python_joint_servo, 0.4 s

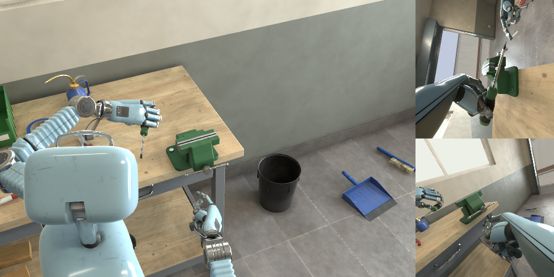R joints 43 12 -65 95 43 -28 69, 346 305 14, -60 65 -47, 76 64 -8, 0, tips 34 119 86, 32 168 127, 6 63 69, -10 58 63, -22 57 56. L joints -47 59 58 102 103 -45 -81, 313 633 153, 30 60 -74, -89 45 0, 25, tips 17 -69 128, 26 -111 128, 7 -111 128, -11 -105 122, -28 -108 106. Torso joints 421. Camera 43 -554 1116, 30 69 -66, 92 -40 -1
right.servo_j([0.759, 0.215, -1.140, 1.651, 0.752, -0.480, 1.202])
right.gripper.move(0.000)
right.move_thumb(0.034, 0.119, 0.086)
right.move_index(0.032, 0.168, 0.127)
right.move_middle(0.006, 0.063, 0.069)
right.move_ring(-0.010, 0.058, 0.063)
right.move_little(-0.022, 0.057, 0.056)
left.servo_j([-0.816, 1.036, 1.006, 1.774, 1.806, -0.781, -1.411])
left.gripper.move(0.025)
left.move_thumb(0.017, -0.069, 0.128)
left.move_index(0.026, -0.111, 0.128)
left.move_middle(0.007, -0.111, 0.128)
left.move_ring(-0.011, -0.105, 0.122)
left.move_little(-0.028, -0.108, 0.106)
torso.move(0.421)

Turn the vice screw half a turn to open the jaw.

right.servo_j([0.739, 0.482, -1.169, 1.844, 0.888, -0.409, 1.150])
right.move_thumb(0.034, 0.119, 0.085)
right.move_index(0.032, 0.167, 0.127)
right.move_middle(0.006, 0.063, 0.068)
right.move_little(-0.021, 0.057, 0.056)
left.servo_j([-0.671, 1.247, 0.903, 1.699, 1.916, -0.835, -1.435])
left.gripper.move(0.010)
left.move_thumb(0.019, -0.088, 0.122)
left.move_index(0.024, -0.097, 0.125)
left.move_middle(0.007, -0.103, 0.126)
left.move_ring(-0.011, -0.106, 0.122)
